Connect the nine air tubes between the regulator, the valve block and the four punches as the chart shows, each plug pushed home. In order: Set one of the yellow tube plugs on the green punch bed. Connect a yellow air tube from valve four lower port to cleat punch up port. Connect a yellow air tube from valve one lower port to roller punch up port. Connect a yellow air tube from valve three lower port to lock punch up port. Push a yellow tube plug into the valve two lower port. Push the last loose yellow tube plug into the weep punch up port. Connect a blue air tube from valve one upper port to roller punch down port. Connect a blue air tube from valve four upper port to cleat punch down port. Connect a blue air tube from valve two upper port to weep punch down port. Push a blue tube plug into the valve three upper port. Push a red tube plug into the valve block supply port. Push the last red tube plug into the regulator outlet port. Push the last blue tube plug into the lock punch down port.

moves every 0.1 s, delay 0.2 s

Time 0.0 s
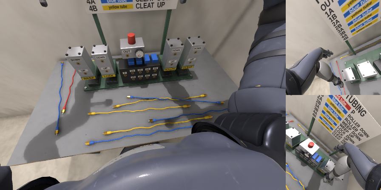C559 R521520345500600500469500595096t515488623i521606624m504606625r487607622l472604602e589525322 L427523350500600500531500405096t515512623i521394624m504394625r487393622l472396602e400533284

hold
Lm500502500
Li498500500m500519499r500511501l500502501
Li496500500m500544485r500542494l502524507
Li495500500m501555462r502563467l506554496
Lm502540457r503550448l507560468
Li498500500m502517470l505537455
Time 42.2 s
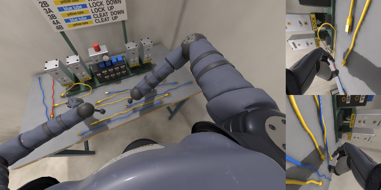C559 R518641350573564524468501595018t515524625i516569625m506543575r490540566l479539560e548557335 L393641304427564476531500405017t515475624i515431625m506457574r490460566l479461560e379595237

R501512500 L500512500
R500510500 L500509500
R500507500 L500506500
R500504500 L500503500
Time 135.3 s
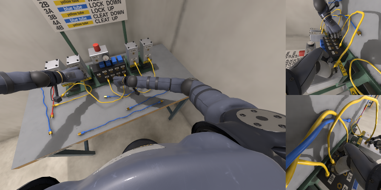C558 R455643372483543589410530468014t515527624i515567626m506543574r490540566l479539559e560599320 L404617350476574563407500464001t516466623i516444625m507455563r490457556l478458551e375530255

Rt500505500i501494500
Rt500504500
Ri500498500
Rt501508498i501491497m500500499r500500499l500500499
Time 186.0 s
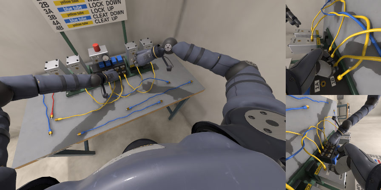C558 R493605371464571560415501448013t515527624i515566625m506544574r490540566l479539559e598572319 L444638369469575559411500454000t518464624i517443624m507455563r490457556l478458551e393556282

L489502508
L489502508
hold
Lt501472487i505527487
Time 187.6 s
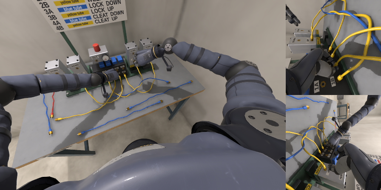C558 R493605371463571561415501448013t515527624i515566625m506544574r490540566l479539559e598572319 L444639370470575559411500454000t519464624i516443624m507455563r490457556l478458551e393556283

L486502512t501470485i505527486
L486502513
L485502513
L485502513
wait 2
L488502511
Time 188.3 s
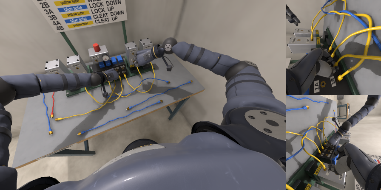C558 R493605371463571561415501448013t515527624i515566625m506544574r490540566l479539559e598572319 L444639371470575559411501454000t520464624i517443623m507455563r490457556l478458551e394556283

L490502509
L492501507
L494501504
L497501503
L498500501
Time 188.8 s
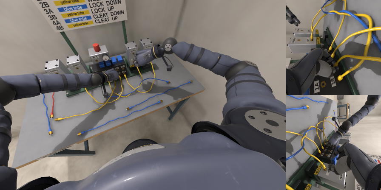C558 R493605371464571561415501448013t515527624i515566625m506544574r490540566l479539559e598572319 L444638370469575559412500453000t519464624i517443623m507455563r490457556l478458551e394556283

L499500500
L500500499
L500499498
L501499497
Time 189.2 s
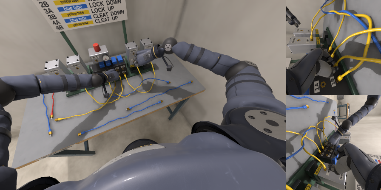C559 R493605371464571560415501448013t515527624i515566625m506544574r490540566l479539559e599572318 L445638369468574559412500452000t518464624i517443623m507455563r490457556l478458551e394556282

hold
L501500497
hold
hold
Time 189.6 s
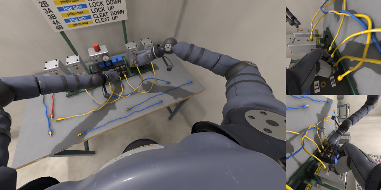C559 R493605371464571560415501448013t515527624i515566625m506544574r490540566l479539559e599572318 L445638368468574559412500452000t517464624i516443624m507455563r490457556l478458551e394556281

L502499496t504471486i505526487
L503499495e500496500
L503500495
hold
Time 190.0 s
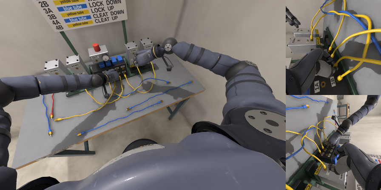C559 R493605371464571560415501448013t515527624i515566625m506544574r490540566l479539559e599572318 L445638368467574559412500452000t516464624i516443624m507455563r490457556l478458551e394557281

Lt505472487i505526487
hold
hold
L504499494
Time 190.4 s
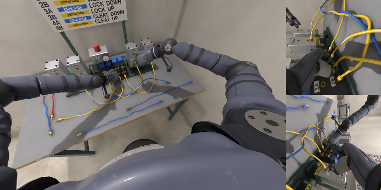C559 R493606371464571560415501448013t515527624i515566625m506544574r490540566l479539559e599572318 L445639368467574559412500452000t516464624i516443624m507455563r490457556l478458551e394557281

L505499493t505473488i505525488
L505499492
L506499492
Lt506475488i505525488
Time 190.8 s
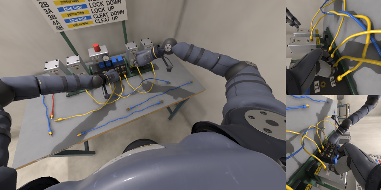C559 R493606371464571560415501448013t515527624i515566625m506544574r490540566l479539559e599572317 L445639368467574559413500452000t516463624i516442624m507455563r490457556l478458551e394557281

hold
Lt506476489i505524489
hold
hold
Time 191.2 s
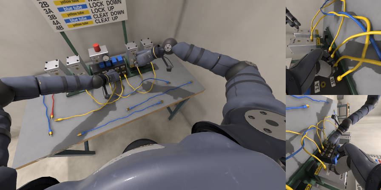C559 R493606371464571560415501448013t515527624i515566625m506544574r490540566l479539559e599572318 L446639367467574559413500451000t516463623i516442624m507455563r490457556l478458551e394557281

L503499496t506477490
L501499498
L499499500
L498500501i504523489
L496500502
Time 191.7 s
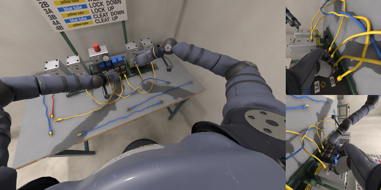C559 R493606371464571560415501448013t515527624i515566625m506544574r490540566l479539559e599572318 L446639367467574559412500452000t517463624i516442624m507455563r490457556l478458551e394556281

L495500504
L495501504i502525488
L494502504t503475489i502526487
L493502506
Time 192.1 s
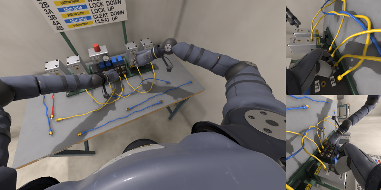C559 R493605371464571560415501448013t515527624i515566625m506544574r490540566l479539559e598572318 L445639369468574559412500452000t519463624i519442624m506455563r490457556l478458551e393556282

L492501508t503474488
L490501508
L490502507
L489502508
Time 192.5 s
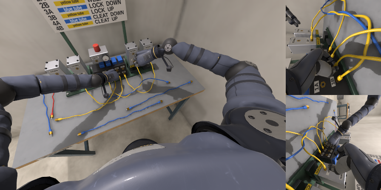C558 R493605371464571560415501448013t515527624i515566625m506544574r490540566l479539559e598572319 L444639369469575559412500453000t519463624i516443624m507455563r490457556l478458551e393557282

L488502509
L487502510t503473487
L486502511t500472487
hold
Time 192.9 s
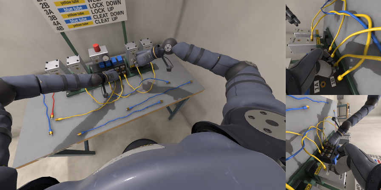C558 R493605371463571561415501448013t515527624i515566625m506544574r490540566l479539559e598572319 L444639370469575559411500454000t520464624i516443624m507455563r490457556l478458551e393557283

Lt499472486
hold
hold
L485503512
L485503514t500471486i505527486
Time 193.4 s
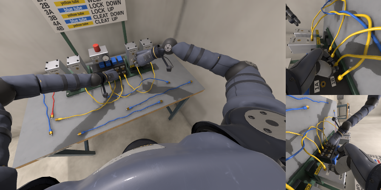C558 R493605371463571561415501448013t515527624i515566625m506544574r490540566l479539559e598572319 L444639370470575559411501454000t519463623i517443624m507455563r490457556l478458551e393556283

hold
Lt500470485i505527486
L484503513t500469485
Li505527486
L485502513
L488501510
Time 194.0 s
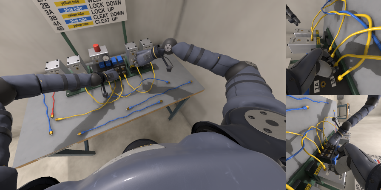C558 R493605371463571561415501448013t515527624i515566625m506544574r490540566l479539559e598572319 L444639371470575559411501454000t519464623i517443624m507455563r490457556l478458551e393556283

L492500507
L495500504
L497500502
L498500502
Lt501472487
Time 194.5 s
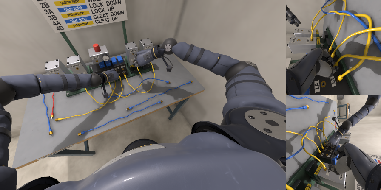C559 R493605371464571560415501448013t515527624i515566625m506544574r490540566l479539559e598572318 L444639370469575559412500453000t519463623i517443624m507455563r490457556l478458551e394556282

hold
Lt501474488i505526487
Lt500481492i503520491
L498500502t500493498i501507498
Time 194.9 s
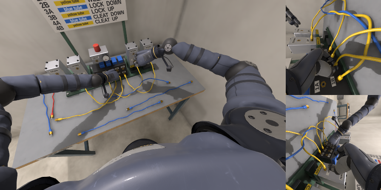C559 R493605371464571560415501448013t515527624i515566625m506544574r490540566l479539559e598572318 L445639369468574559412500453000t519462623i516443624m507455563r490457556l478458551e394556282

Lt499501500i496499500
L501502500t499502500i491496500
Lt501503500i496496500
Lt502503500i499495500
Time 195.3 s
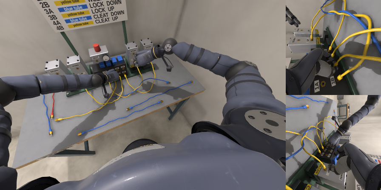C559 R493605371464571560415501448013t515527624i515566625m506544574r490540566l479539559e599572318 L445639369468574559412500452000t517463624i518442625m506455563r490457556l478458551e394556282

Lt501503500i499496500
hold
hold
hold
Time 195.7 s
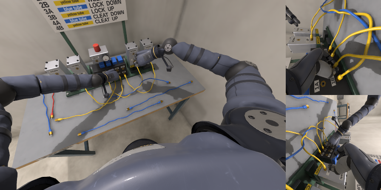C559 R493606371464571560415501448013t515527624i515566625m506544574r490540566l479539559e599572318 L444639369468574559412500452006t519467624i516437624m506455563r490457556l478458551e394557282

hold
L501500499t499503500m500500502r500502502l500501502
Lt498504501i500499501m500501507r500502506l501503503
Lt497503501m500500506r500500505l500502505
L500499499t498502501i500499501m500500503r500500503l500501503
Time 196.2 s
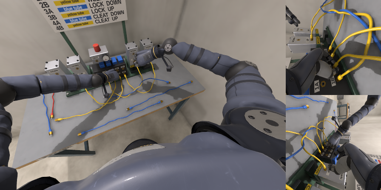C559 R493606371464571560415501448013t515527624i515566625m506544574r490540566l479539559e599572318 L445639369468574559412500452007t518468624i516436624m506455563r490458556l478459551e394557282

Li499499500m500502504r500500502l500500502
Lt499501500m500501505r500500502l501500502
L502498498m500500505r500500502
L504493494m500500502r500500502l500500502
